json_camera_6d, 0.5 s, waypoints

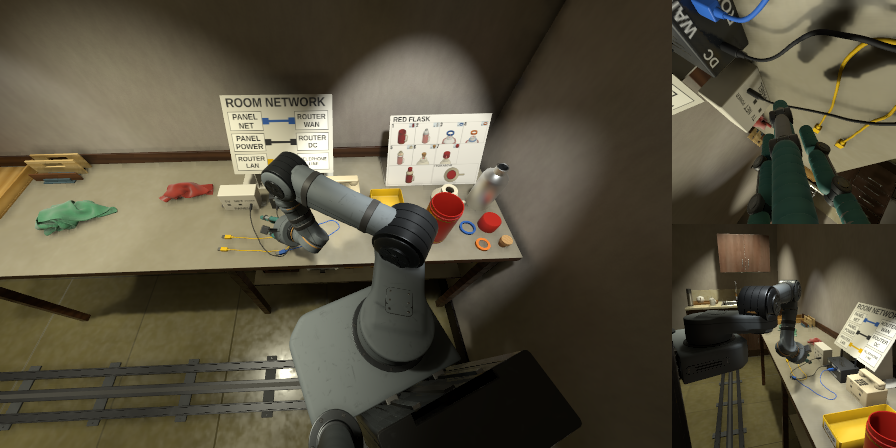R -262 -4 977, -66 -15 73, 41 74 53, 34. Base. Camera 898, 0 -55 -84
{"arm": {"position": [-0.262, -0.004, 0.977], "rotation": [0.626, -0.654, 0.425, 0.414, 0.741, 0.529], "gripper": 0.034}, "base": [0.000, 0.000, 0.000]}

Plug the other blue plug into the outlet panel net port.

{"arm": {"position": [-0.193, 0.022, 0.960], "rotation": [0.080, -0.835, 0.544, 0.540, 0.496, 0.680], "gripper": 0.034}, "base": [0.000, 0.000, 0.000]}
